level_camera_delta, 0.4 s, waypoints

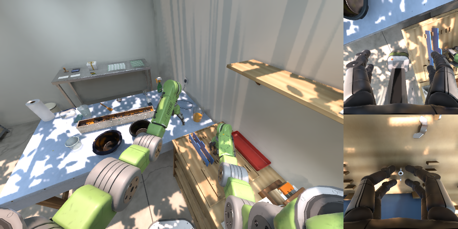R 333 819 460, 0 100 0, 39 0 -92, 19, tips 18 -17 147, 18 17 146, -18 17 146, -18 -17 146. L 2 556 518, 0 100 0, 100 0 6, 126, tips 18 74 147, 18 -74 147, -18 -74 147, -18 74 147. Base. Camera 849, 0 69 73, 100 0 0

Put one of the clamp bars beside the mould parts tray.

R500468500500500500501t500500500i500501500m500500500r500500500 L500500500500500500500 B500500500
